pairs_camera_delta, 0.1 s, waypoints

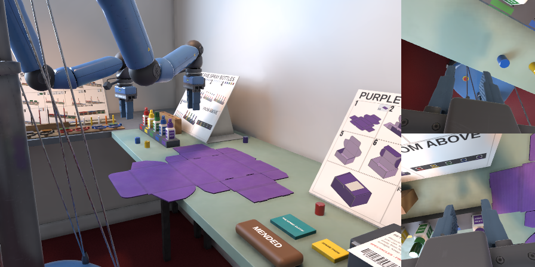R -28 -110 1352, 0 97 24, 44 22 -87, 38. L -309 -76 1394, 0 97 25, 66 18 -73, 38. Base. Camera 366, -1 -97 -24

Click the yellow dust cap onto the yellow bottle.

R: position x=-1 y=+0 z=+1 rotation rx=+0.2 ry=+0.0 rz=-0.3 | L: position x=+46 y=+24 z=-49 rotation rx=-0.3 ry=+5.2 rz=+1.1 | base forward=+0 left=+0 turn_left=+0.0
